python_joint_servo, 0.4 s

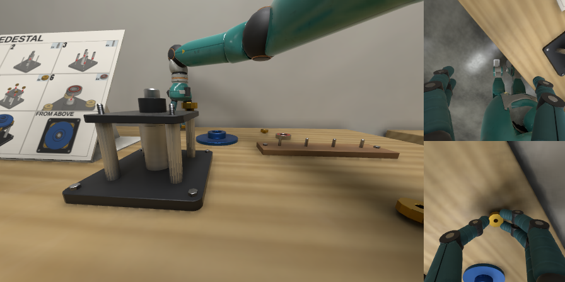R joints 106 55 -71 47 -88 93 -86, 663 -327 24, 0 0 -100, 19 -98 0, 16, tips 0 -16 145, 12 17 146, -12 17 147. L joints 120 72 -54 129 -58 102 1, 331 149 178, 0 0 -100, 0 -100 0, 126, tips 0 75 145, 12 -74 147, -12 -74 147. Torso joints 405. Base. Camera 170 -60 101, 74 -62 -26, -65 -76 0
right.servo_j([1.853, 0.963, -1.247, 0.823, -1.541, 1.621, -1.492])
right.gripper.move(0.016)
right.move_thumb(0.000, -0.016, 0.145)
right.move_index(0.012, 0.017, 0.146)
right.move_middle(-0.012, 0.017, 0.147)
left.servo_j([2.101, 1.258, -0.950, 2.255, -1.005, 1.781, 0.014])
left.gripper.move(0.126)
left.move_thumb(0.000, 0.075, 0.145)
left.move_index(0.012, -0.074, 0.147)
left.move_middle(-0.012, -0.074, 0.147)
torso.move(0.405)
base.move(0.000, 0.000, 0.000)

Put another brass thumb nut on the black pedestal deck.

right.servo_j([1.883, 1.168, -1.196, 1.212, -1.487, 1.714, -1.680])
right.gripper.move(0.001)
right.move_thumb(0.000, -0.003, 0.139)
right.move_index(0.012, 0.006, 0.142)
right.move_middle(-0.012, 0.005, 0.143)
